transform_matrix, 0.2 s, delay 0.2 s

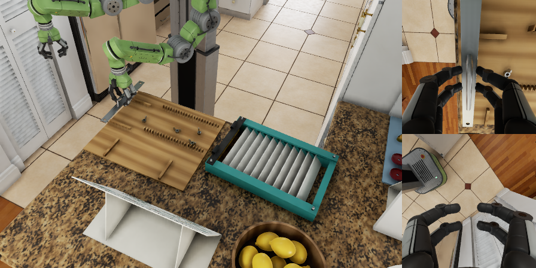R 489 -348 114, 0 0 -100, 90 -43 0, 27, tips 18 -21 130, 18 22 131, -18 22 131, -18 -21 131. L 458 100 79, 0 0 -100, -26 97 0, 22, tips 18 19 145, 18 -19 145, -18 -19 146, -18 19 146. Base. Camera 1123 1068 1053, -54 -43 -72, -65 76 3
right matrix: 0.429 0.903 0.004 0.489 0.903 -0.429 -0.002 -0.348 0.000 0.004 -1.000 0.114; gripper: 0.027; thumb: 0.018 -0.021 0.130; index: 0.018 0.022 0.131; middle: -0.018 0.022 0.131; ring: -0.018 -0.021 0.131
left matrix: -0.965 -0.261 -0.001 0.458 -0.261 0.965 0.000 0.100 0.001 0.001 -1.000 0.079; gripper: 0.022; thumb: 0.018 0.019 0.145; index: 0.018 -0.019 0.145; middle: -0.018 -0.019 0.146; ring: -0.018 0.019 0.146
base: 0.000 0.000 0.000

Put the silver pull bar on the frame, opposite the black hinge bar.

right matrix: 0.429 0.903 0.005 0.489 0.903 -0.429 -0.003 -0.348 -0.001 0.005 -1.000 0.114; index: 0.018 0.021 0.131; middle: -0.018 0.021 0.130
left matrix: -0.965 -0.260 -0.001 0.458 -0.260 0.965 0.001 0.100 0.001 0.001 -1.000 0.099; gripper: 0.007; thumb: 0.018 0.000 0.137; index: 0.018 0.008 0.133; middle: -0.018 0.009 0.133; ring: -0.018 -0.009 0.133
